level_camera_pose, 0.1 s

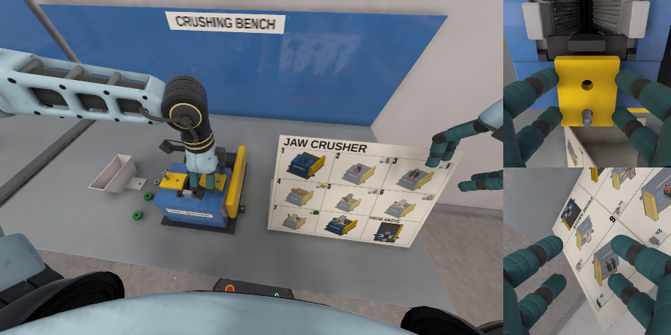R 355 231 173, 1 100 0, -42 0 91, 36, tips 19 -26 131, 19 26 131, -19 26 131, -19 -26 131. L -104 372 242, 0 100 0, 14 0 99, 42, tips 18 29 130, 19 -29 131, -19 -29 130, -19 29 131. Camera 545, 0 80 61, 100 0 0
R589558293501600500458500591036t500500500i500500500m500500500r500500500 L474593311500600500514500599042t500500500i500500500m500500500r500500500

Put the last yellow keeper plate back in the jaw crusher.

R589558293501600500458500591037t500500501r500501500 L474594311500600500514500599027t500488497i500520494m500521494r500479494
